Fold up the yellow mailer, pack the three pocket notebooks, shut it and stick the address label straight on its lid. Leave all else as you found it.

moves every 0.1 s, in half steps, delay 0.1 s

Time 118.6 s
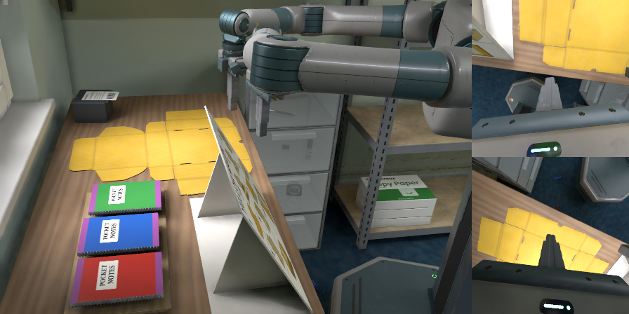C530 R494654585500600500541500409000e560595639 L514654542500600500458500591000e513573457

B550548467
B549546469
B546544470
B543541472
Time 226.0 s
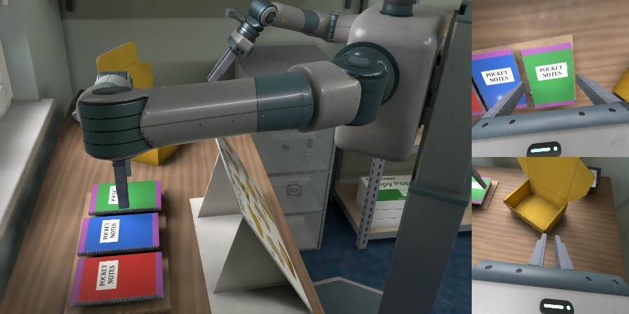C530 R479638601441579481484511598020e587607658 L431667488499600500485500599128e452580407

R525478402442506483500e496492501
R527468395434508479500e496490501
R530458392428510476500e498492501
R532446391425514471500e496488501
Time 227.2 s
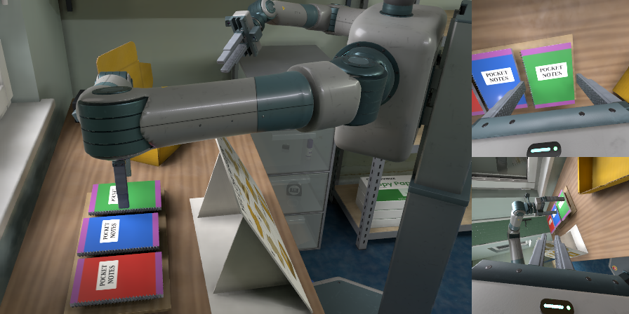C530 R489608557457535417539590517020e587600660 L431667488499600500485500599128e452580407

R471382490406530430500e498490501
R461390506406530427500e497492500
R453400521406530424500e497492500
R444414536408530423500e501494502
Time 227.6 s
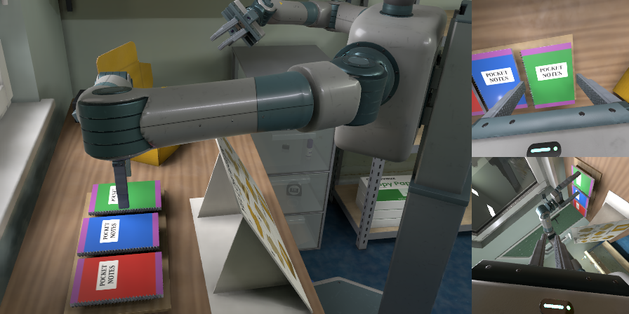C530 R484590555451508413569565468020e587597660 L431667488499600500485500599128e452581407

R437430547411532420500e501492502
R434446555414530421500e497490500
R433464560417530421500e497490500
R434482567418530422500e501490502
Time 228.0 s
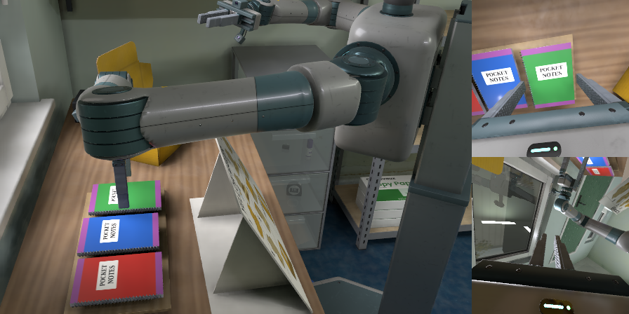C530 R473579564435491424576501435020e588594661 L431667488499600500485500599128e452580407

R438498569422530424500
R441514570426530426500
R448526566432528429500
R454536564435528434500
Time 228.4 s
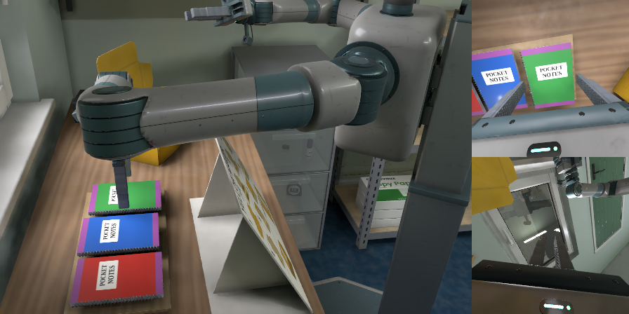C530 R464579573422491438558451435020e588592661 L431667488499600500485500599128e452580407

R463544559441526437500
R471548553445526442500e501494502
R477550547451524447500e501498502
R485550541456522450500e501496502
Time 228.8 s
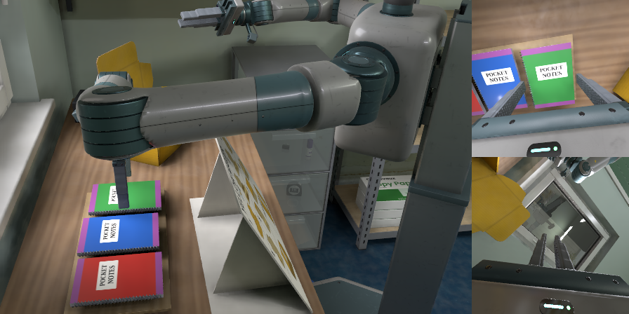C530 R458586583413500451528417451020e589590661 L431667488499600500485500599128e452580407

R490548535462518457500
R494544528467516463500
R498540523473514468500
R500532518478512474500
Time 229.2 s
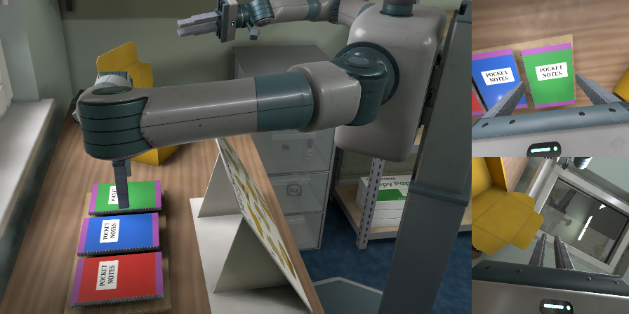C530 R456593588410511458503405468020e589590661 L431667488499600500485500599128e452580407

R500524513483510480500
R501514507489506486500
R503508503
hold
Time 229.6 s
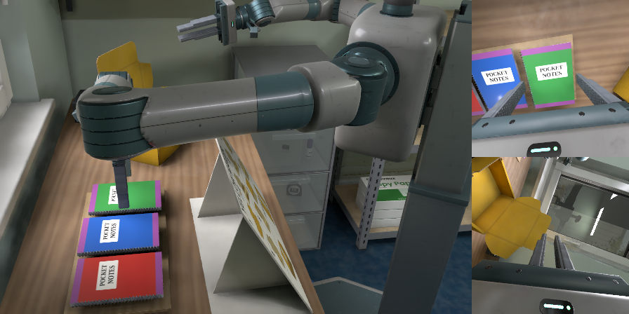C530 R456597590409517461491403478020e589589661 L431667488499600500485500599128e452580407

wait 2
R502498499
Re496514498
Re495528497
Re492542494
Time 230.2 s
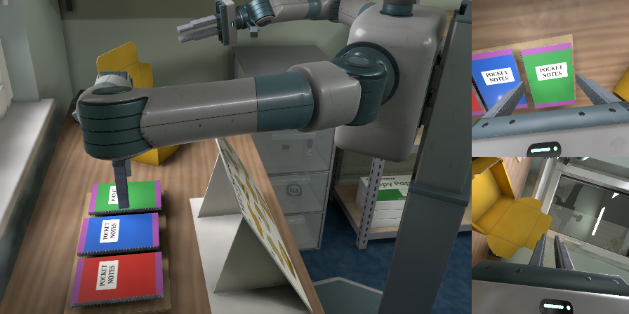C530 R456598591410518461490403478020e589589661 L431667488499600500485500599128e452580407

Re495550494
Re492556491
Re491556489
Re493562488
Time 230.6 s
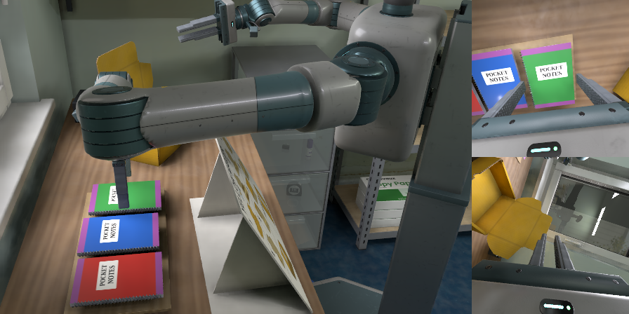C530 R456598591410518461490403478020e589596661 L431667488499600500485500599128e452580407

Re490566485
Re489568483
hold
hold
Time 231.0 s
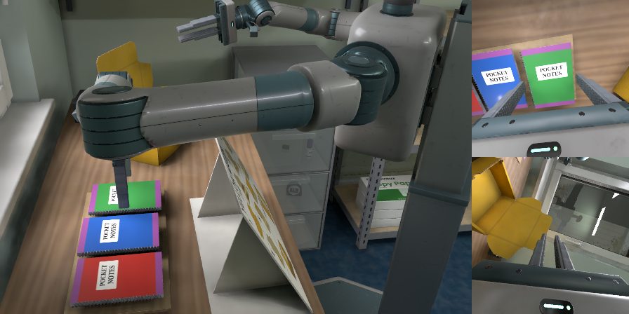C530 R456598591410518461490403478020e588605659 L431667488499600500485500599128e452580407

hold
hold
hold
L503504497
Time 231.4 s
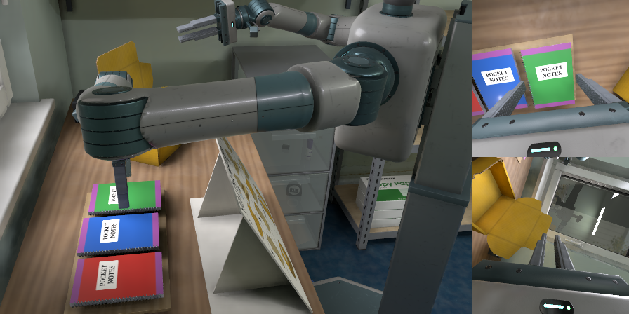C530 R456598591410518461490403478020e587609658 L431667488499600500485500599128e452580407

L502508496
L503512495
L503514497
L503518497
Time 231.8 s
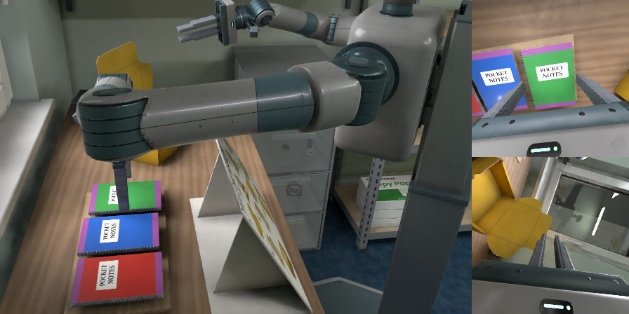C530 R456598591410518461490403478020e587609658 L431668487499600500485500599128e452581407

L503520497
L503520497
L502518499
hold
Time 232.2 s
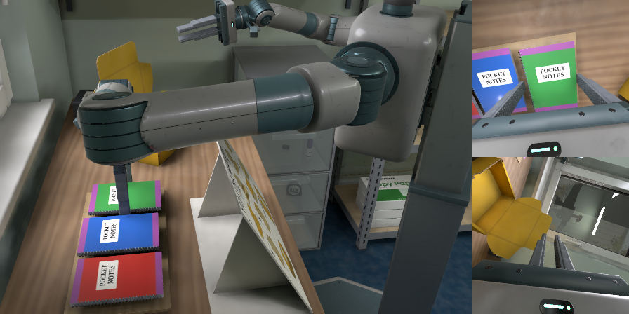C530 R456598591410518461490403478020e587609658 L431671487499600500485500599128e452583407

hold
hold
L502498499500500500472
hold
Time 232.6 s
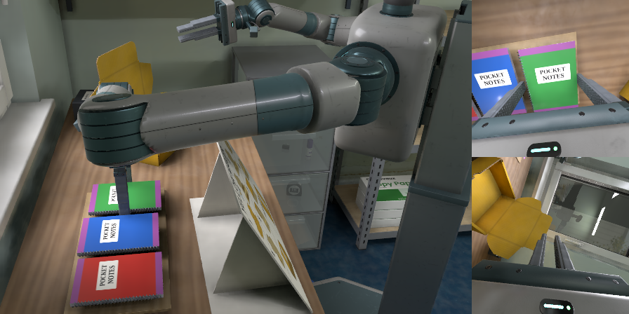C530 R456598591410518461490403478020e587609658 L431673487499600500485500599125e452583407

hold
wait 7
R504510507498506491503 L503466500
R504524515496514483508 L504434502500498500500
R508540525494522471500 L504400517500492500500e496456511
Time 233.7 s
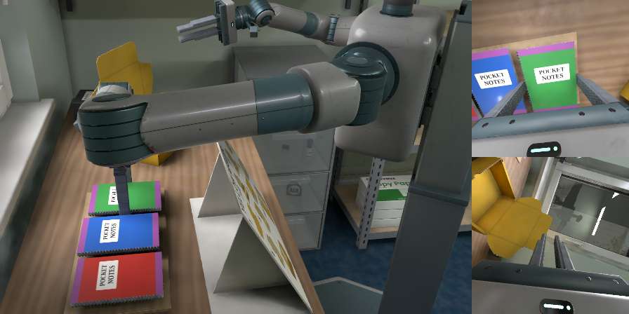C530 R456598591410519462489403478020e587609658 L431672487499600500485500599123e452583407

R508550532494526464504 L506388539500486500500e488446533
R511556538493530459500 L506408573500474500500e477454566
R509560542493530457505 L506440604500462500500e468466596
R510564541492532455500 L506472624499454498500
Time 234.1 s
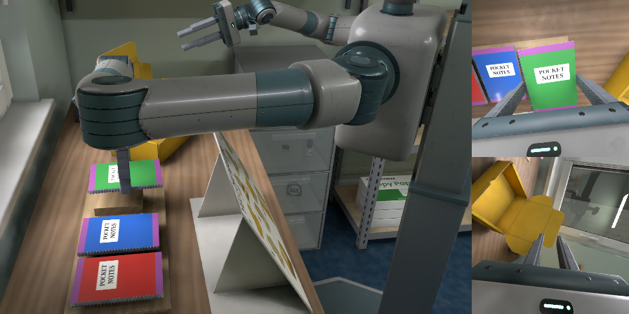C530 R457605595410533472470406484032e586608658 L432657492499600500478500598123e451576410

R512564540492532455504 L505490635500450500500
R515562537492532455500 L508496636500450500500
R516560536493530457505 L510496634501448502500
R515558534493530457500 L510494634501448502500
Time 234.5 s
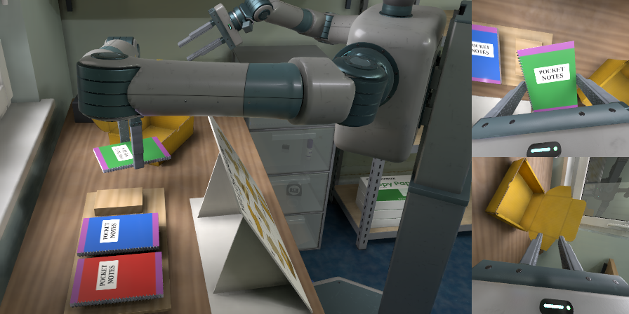C530 R458615602416553485447415496041e581607657 L432654512500600499454501589123e446574429

R515560534494530455504 L510494634501448502500
R515560534493532454500 L508496633501450502500
R517560533493532454505 L507498631501450502500e504498634
R518558534492532455500 L508502633501450502500
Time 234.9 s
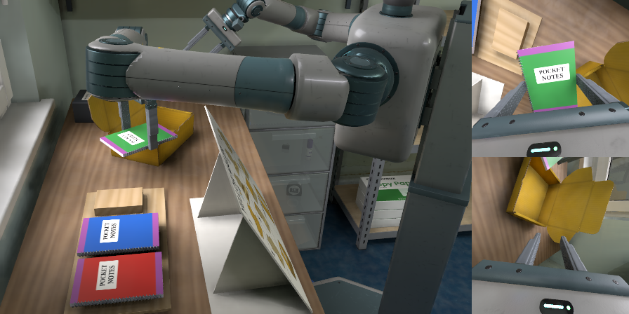C530 R460625607429571494429430510050e574604656 L434653533500600498431501572123e444574450

R518558534493532457504 L508504639501452502500
R518556534493532457500 L509508643501456502500
R520556533494530455505 L509510643503460503500
R520554533493530457500 L508512626503466503500
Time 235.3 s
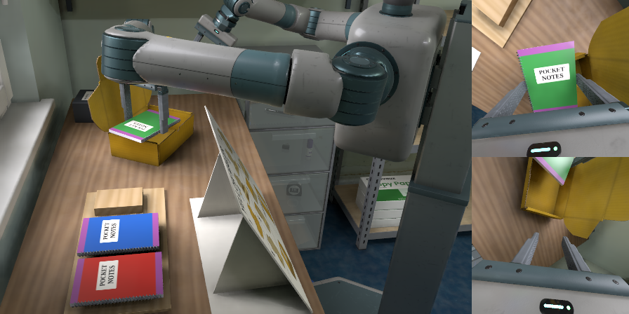C530 R462635613448585501418449526058e567602654 L435654554501600498414502551123e446574471

R518554532493530457504 L506510601503474503500
R520554530493532457500 L505506563
R517552527493530457503 L503500532503492500500
R516546523494526461500
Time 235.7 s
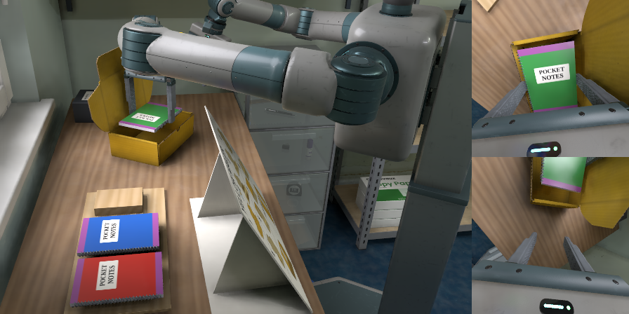C530 R465644619470595504414471542067e560602651 L436656572500600499407501537123e452577489

R515536519496522467500
R512522511 L502498499
hold
hold
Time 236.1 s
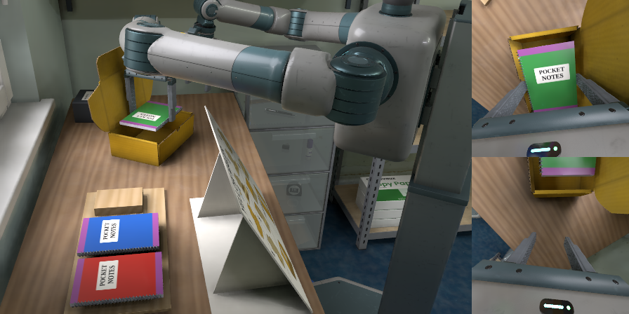C530 R467651622489599503416489553070e553602647 L436657574500600500407500536123e452577490

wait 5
R500496497 L502496496
hold
hold
hold
